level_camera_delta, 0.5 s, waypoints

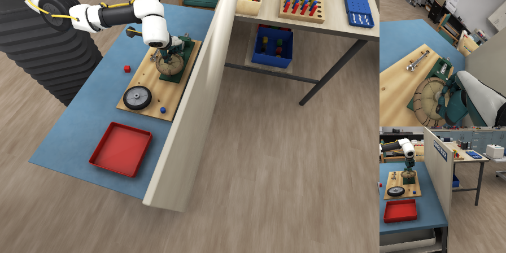R -97 536 601, 1 100 0, 28 0 96, 2, tips 19 34 106, 18 58 108, 6 45 62, -10 42 56, -22 42 51. Base. Camera 647, -2 89 45, 100 2 0

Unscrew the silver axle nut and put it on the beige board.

R499501498500567501505t500497500i500504500m500500501r500500500l500500500 B500500500
